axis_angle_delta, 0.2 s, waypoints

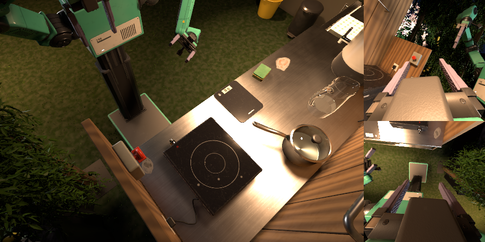R 312 -111 859, 0 0 -100, 0 -100 0, 80. L 346 159 656, 50 -78 38, -81 -27 51, 80. Camera 842 -237 1282, -34 29 -89, 62 78 1

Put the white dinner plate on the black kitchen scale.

right position: -0.2 -0.1 0.0; rotation: 0.39 -0.92 0.00 0.1
left position: -2.4 3.3 -8.1; rotation: -0.48 0.84 0.25 33.4
